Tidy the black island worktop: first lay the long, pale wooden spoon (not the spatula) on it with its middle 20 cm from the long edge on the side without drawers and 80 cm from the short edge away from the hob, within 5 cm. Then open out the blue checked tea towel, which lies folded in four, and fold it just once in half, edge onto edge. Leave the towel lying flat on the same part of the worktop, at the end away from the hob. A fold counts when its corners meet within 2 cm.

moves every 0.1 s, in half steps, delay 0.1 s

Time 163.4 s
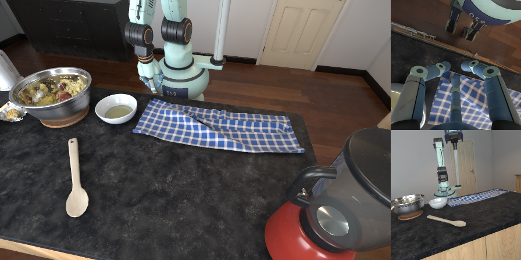C546 R461631438506598520595501467027t500478647i519510646m481511646e476499472

R589472460488490503500
R602472455488490503500
R610474452488490503500
R613484453490490500500
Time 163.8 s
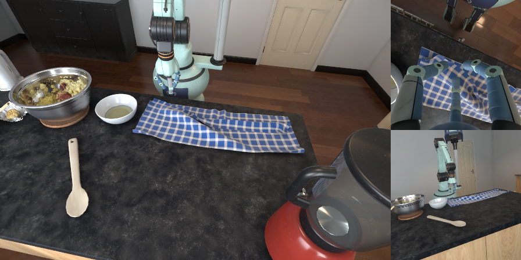C546 R481625429500599511597503475032t500476647i521512646m479512646e481497478

R615492456493490497500
R615498459496490498500
R617498459495488496500
R617500459495488496500
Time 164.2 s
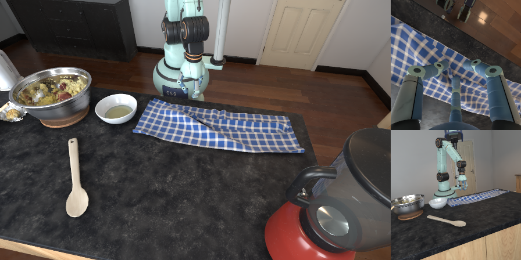C546 R506623419498600507598503482032t500476647i521512646m479512646e485499473

R617500459498490497500
R617500459498490497500
R617500459495488496500
R616500460495488496500
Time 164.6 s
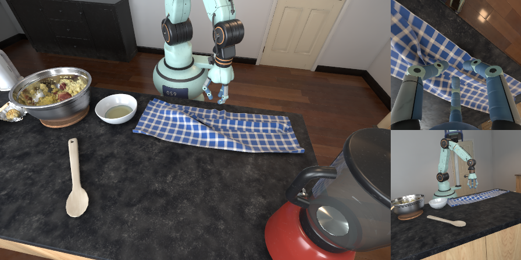C546 R531623410498600504600503491032t500476647i521512646m479512646e494503463

R617500459498490497500
R617500459498490497500
R613500460496488498500
R605502463496490498500
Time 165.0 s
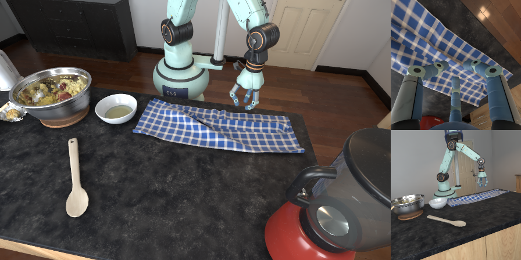C546 R560623400498600502600502500032t500476647i521512646m479512646e511512452

R594506468498492497500
R580510472498494497500
R566514480498494497500
R560518481
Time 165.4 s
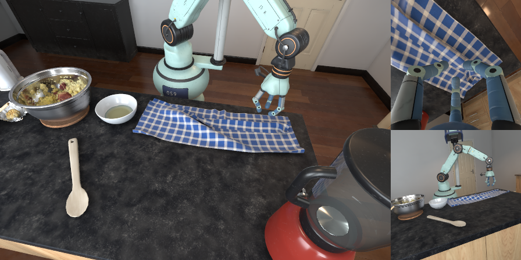C546 R578624394499600500600501506032t500476647i521512646m479512646e523521446

R560520481499496498500
R560522481
R558522482499496498500
R550520485
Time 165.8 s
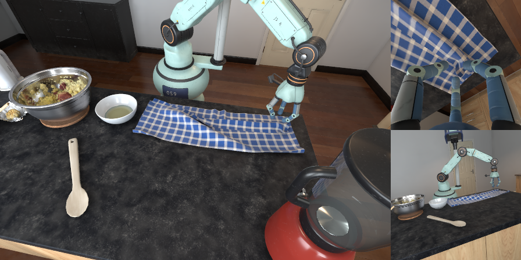C546 R589628390499600500600501508032t500476647i521512646m479512646e530528443

R541516489499498498500
R523508494500498500500
hold
hold
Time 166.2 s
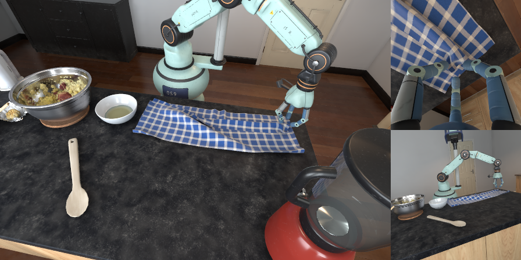C546 R597631388499600500600501510032t500476647i521512646m479512646e536536440

hold
R495516496499508498500t500501500i499500500m501500500
R493532493499514498500t500505498i495497498m505497498
R494536492499514498500t500501500i499500500m501500500
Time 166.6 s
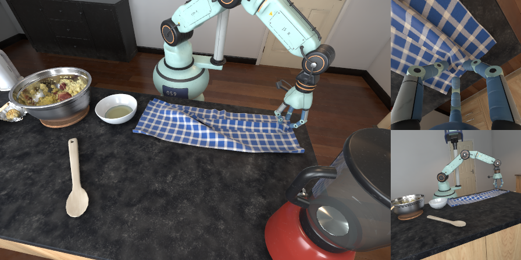C546 R596633388500600500600500506031t500476647i521512646m480512646e536536440

R498532489499510498500m499500500
R502528489500508500500m498501501
R505524489500506500500
R504514492
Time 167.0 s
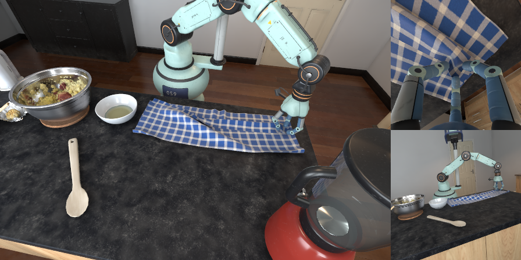C546 R596640385500600500600500498030t500477646i520511646m480511646e537540438

hold
hold
hold
R501502502
hold
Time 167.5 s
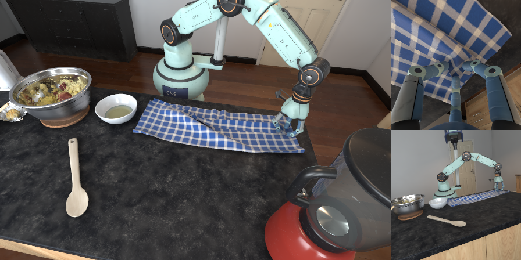C546 R596641385500600499600500498030t500477647i520512646m480512646e537541437

R500504500
R500504500
R500504500
hold
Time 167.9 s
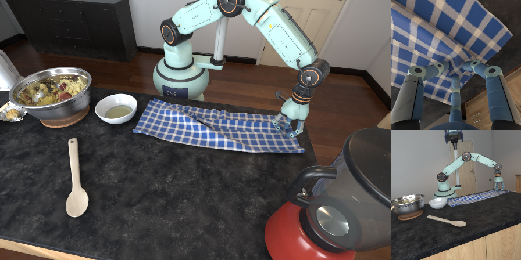C546 R596642385500600499600500498030t500477647i520512646m480512646e538542437

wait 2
R500502500
R500504500
R500504500
R500504500
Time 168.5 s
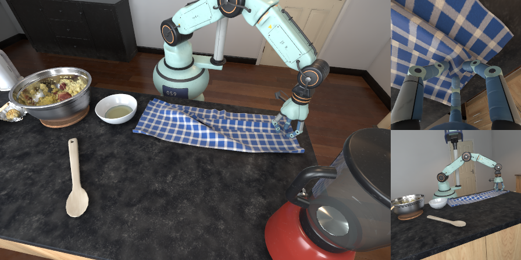C546 R596643385500600499600500498030t500477647i520512646m480512646e538542437

hold
R500504500t500499500
Ri501500501
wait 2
Rt500504500i497498500m504498500
Ri496498500
Rt500504500
Rt500504500i496498500m504498500
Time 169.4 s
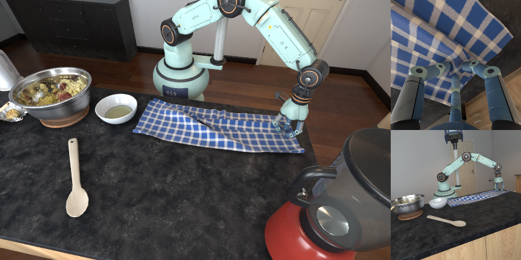C546 R596643385500600500600499498024t500480646i518510646m483510646e538542437

Rt500504500i496498500m504498500
Rt500504500i496498500m504498500
Rt500505500i496498500m504498500
Rt500505500i496497500m504497500
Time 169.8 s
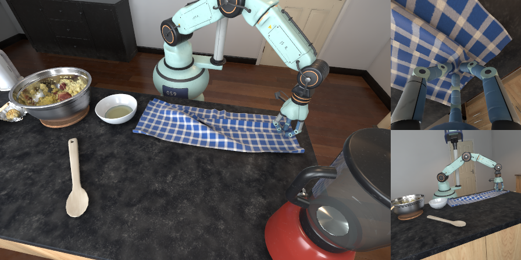C546 R596643385500600500600500498017t500483647i515509647m486508647e538542437

Rt500505500i496497500m504497500
Rt500505500i495497500m505497500
Rt500505500i497498500m506498500
Rt500506500i499499499m507497499
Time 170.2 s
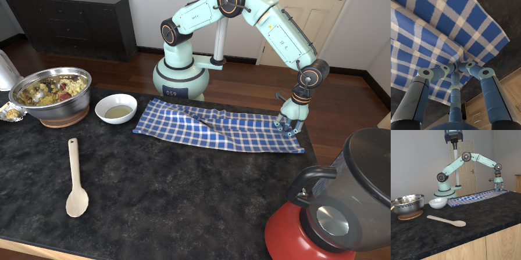C546 R596642385501600499600499498011t500488647i513508648m487506648e538542437

Rt500507499m504499498
R500506500t500506497i492495496m510495495
R500504500t500516491i479488488m522487486
R500504500t500524484i470482478m532481475
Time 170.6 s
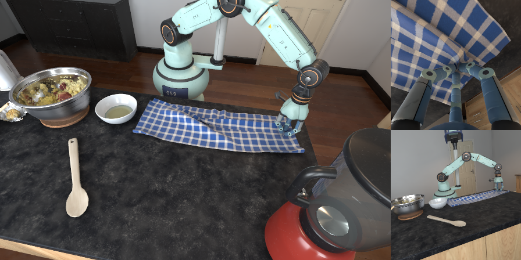C546 R596642385500600499600500498007t500491648i511507647m489507648e538542437

Rt500526483i471482476m533480472
Rt500525483
hold
Rm526480475
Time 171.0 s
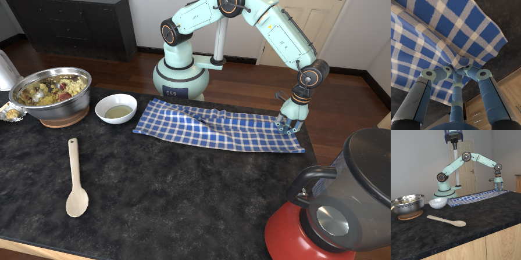C546 R596643385500600499600500498000t500492647i506505645m498505645e538542437

Rm525482476
hold
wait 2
R500482493498506501500
R497462485497512502500
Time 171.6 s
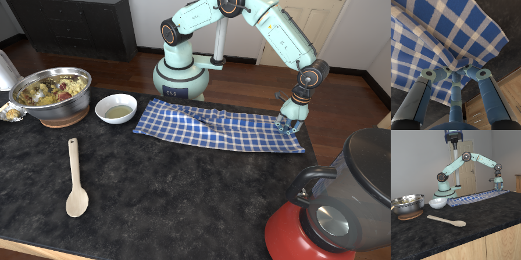C546 R596641384500600499600500496000t500492647i506504645m497503645e538541437

R499442481494516502500
R499432481492518503500
R499454488494512502500
hold
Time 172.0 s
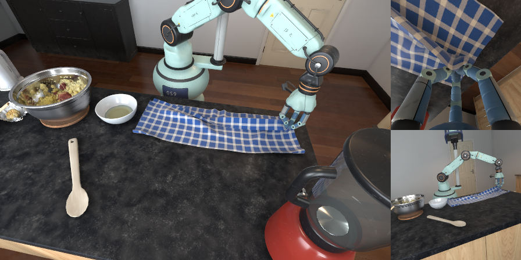C546 R596629380498600494599501485000t500492647i506504645m497503645e536538439

R501500497
hold
hold
hold
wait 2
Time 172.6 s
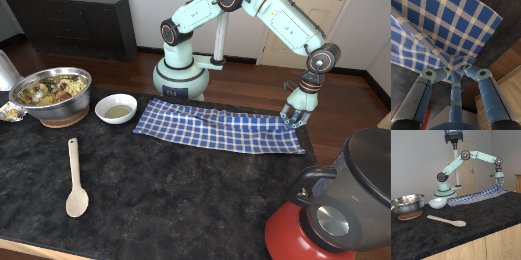C546 R596629380498600494599501485000t500492647i506504645m497503645e536538439

R504470499489512502500
R508442502479526505500
R512450514473530506500
R516476523472530505500
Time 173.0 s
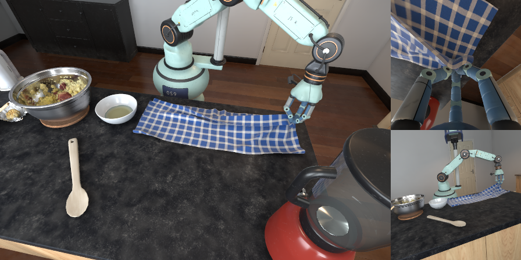C546 R597621381493598482595501470000t500492647i507504645m497503645e537533444

R519502535469528504500
R520522547469526504500
R520538554468526502500
R519550557465524502500
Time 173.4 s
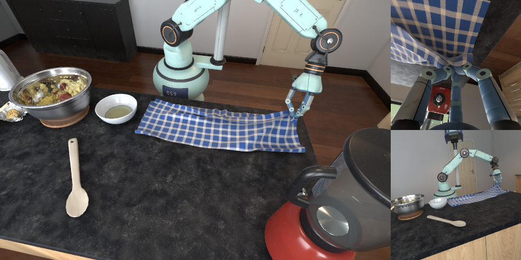C546 R600623388486592464588495453000t500492646i507504645m497503645e540531450

R516558556466522499500
R515558550467520498500
R509536530480512499500
R502512511
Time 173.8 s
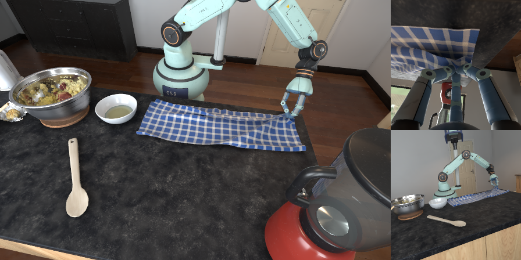C546 R604635399479580444580482443000t500492646i507504645m497502645e550535459

hold
hold
hold
hold
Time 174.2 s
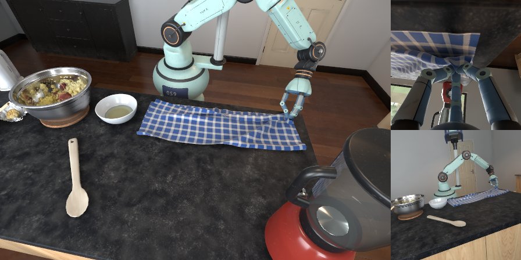C546 R604635399479580445580482443000t500492646i507503645m497502645e550535459

hold
hold
hold
hold
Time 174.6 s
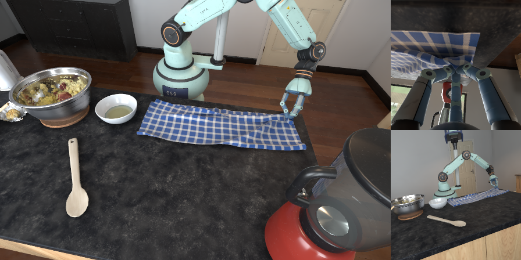C546 R604635399479581445580482443000t500492646i507504645m497502645e550535459

hold
hold
hold
hold
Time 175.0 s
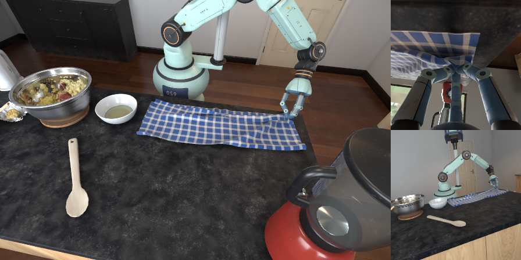C546 R604635399479581445580482443000t500492646i507504645m497502645e550535459

hold
hold
hold
hold
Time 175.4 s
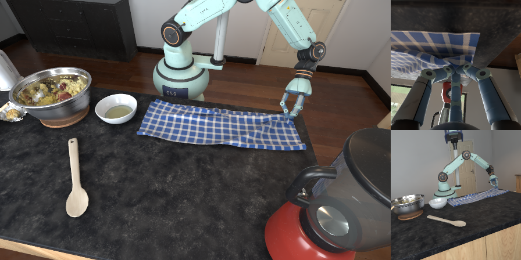C546 R604635399479581445580482443000t500492646i507504645m497502645e550535459

hold
hold
hold
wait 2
R500500500498514497500
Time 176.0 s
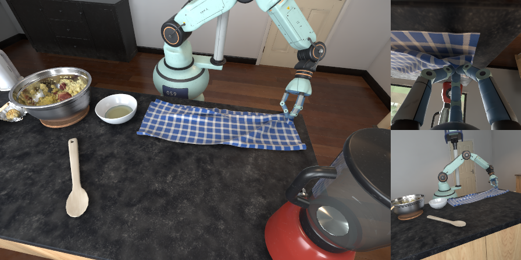C546 R604635399479581445580482443000t500492646i507504645m497502645e550535459

R500502500496526493500
R501504502493536490500
R501502502491544490500
R499502503489546488500
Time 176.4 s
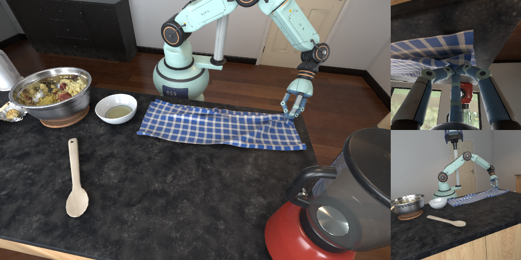C546 R603635399470579447561474425000t500492646i507504645m497502645e553540458

R499502503489546488500
R499504503488546489500
R499506503486548490500
R499508503486546490500
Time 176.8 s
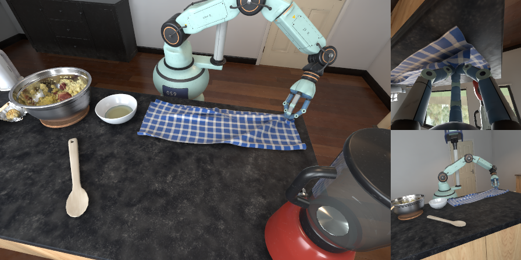C546 R603636400460578452533463413000t500492646i507504645m497502645e556545458

R499508503486542490500
R498506501489534491500
R500504500491526494500
R500502500496514498500
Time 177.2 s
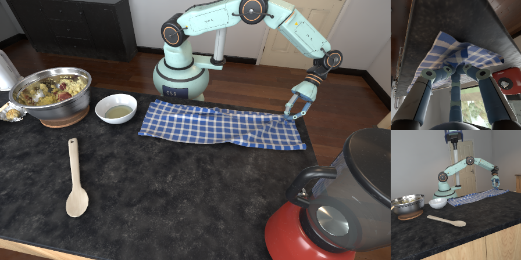C546 R603637401451577458502453412000t500492646i507504645m497502645e560553457

hold
R500500500500500500500
hold
hold
R498498494506490498500
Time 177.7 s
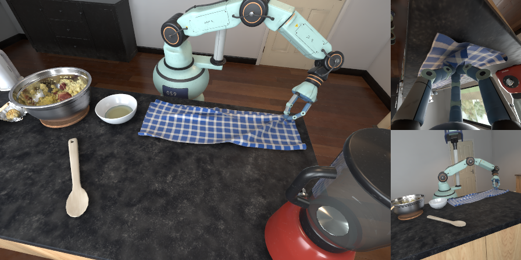C546 R603637401451577459500453412000t500492646i507504645m497502645e560554456

R496494491512480497500
R494492485517470496500
R495492482519464497500
R494492480522462497500
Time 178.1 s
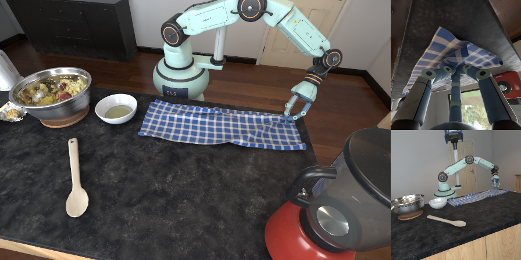C546 R602637398460582459515461409000t500492646i507504645m497502645e555546455

R494494480524462496500
R493496478524462496500
R493498478522462497500
R493500478522462497500
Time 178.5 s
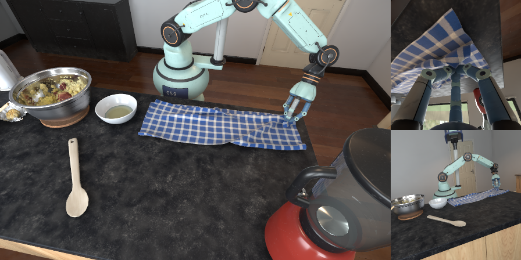C546 R601636394473589464540477412000t500492646i507504645m497502645e548539451

R494500477521464495500
R495500482517472496500
R497500488513480498500
R498500494507488500500
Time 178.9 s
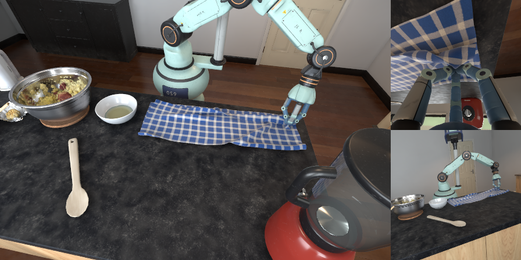C546 R600636390483594471559486420000t500492646i507504645m497502645e545537448

hold
hold
Ri473488478
hold
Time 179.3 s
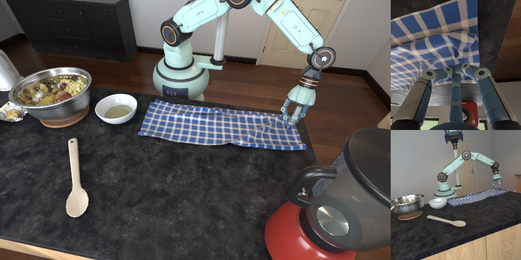C546 R600636389484595473563489423000t500493646i507500644m497503645e544537447

hold
R479490505504500492500
R453478510510500486500
R445472511510500486500
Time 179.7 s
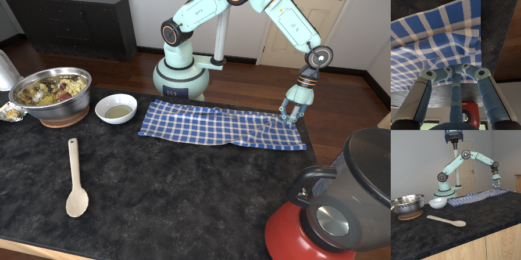C546 R597635390488596475563488423000t500493646i507501644m497503645e542535447

R468486507t500520487i477490483m521486481
R494498502503500498500t500514491i484494489m514490488
Rt500507496i492498496m506495495
Rt500501499i500502500m498499500
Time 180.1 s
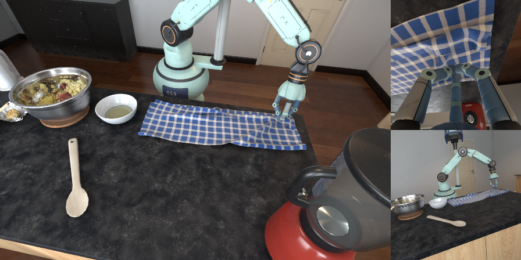C546 R592632391493598479562488422000t500492646i507501644m496503645e534527448

hold
R491496501502500499500t500498500i504503502m495501502
R464486507506500491500t500502500i500501502m499498502
R431480513512502485500m499498501
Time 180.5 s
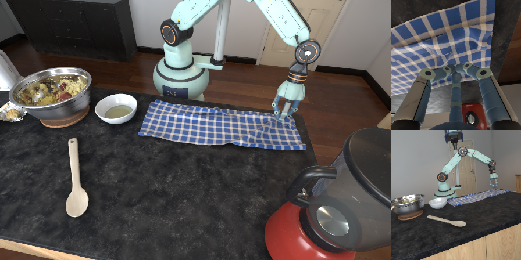C546 R588631392496598481562488422003t500491647i510504646m493504646e531524448

R403486517513502479500t500503500i498499500m502498500
R388494520512500478500t500503500i496498500
R385498522512500478500t500501498i498499498m502498498
R385500522513500479500t500504497i495498497m504496497
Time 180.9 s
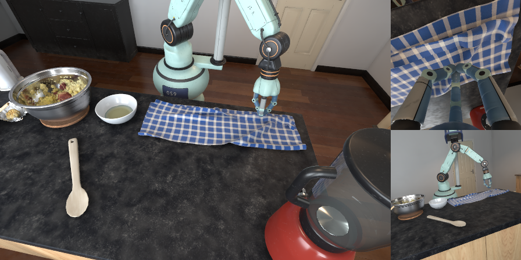C546 R566629397512599489559484421001t500492647i508503647m493504647e511512452

R384500521513500479500i495498497m505496497
R386500521512500478500
R385502522512500478500i496498498
R386506521511498481500
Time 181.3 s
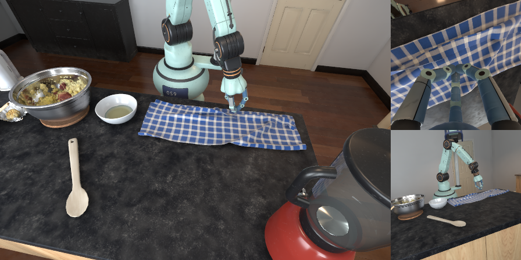C546 R544629402528596497556481419000t500492646i508503646m494503647e498506455

R387514518511498481500
R393522517508498480500
R406526515505498482500
R429532512504498488500
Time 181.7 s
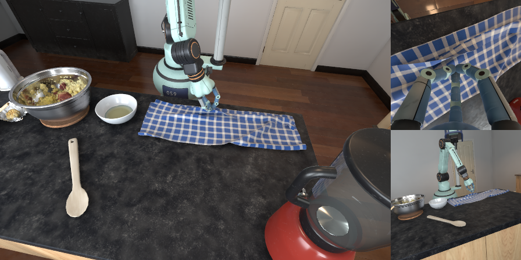C546 R518633407544590503552477418000t500492646i508503646m494503647e484505454

R470542509504498495500
R507546507
R533532506
R546516507t500505498i494497497m505496497
